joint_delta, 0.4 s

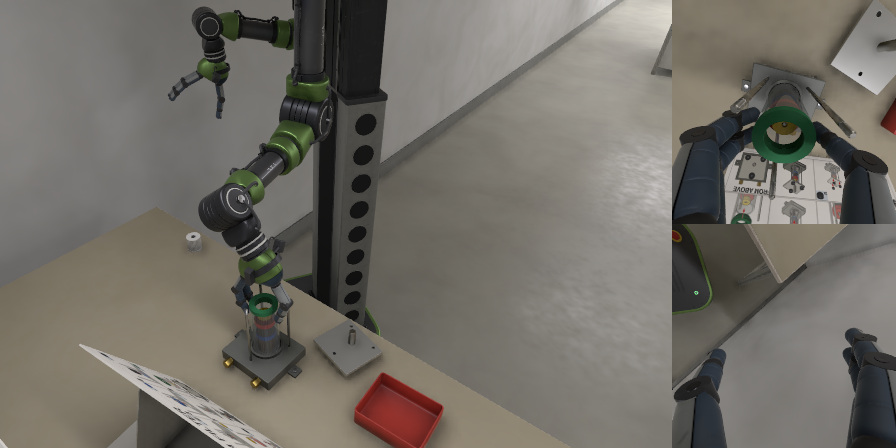R joints 0 -40 142 0 -111 0, 270 -220 272, 52 0 -85, 85 0 52, 126, tips 0 -75 146, 12 74 147, -12 74 147. L joints 45 -5 95 -40 -86 -94, 283 522 138, 1 1 -100, -63 78 0, 52, tips 0 36 146, 12 -34 147, -12 -33 147. Torso joints 816. Base. Camera 442 1222 882, -33 -73 -59, -92 38 4

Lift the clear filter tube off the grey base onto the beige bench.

R498500500500500502500i500500500m500500500 L501500504500498497482t500482495i500513498m500512498 B500500500
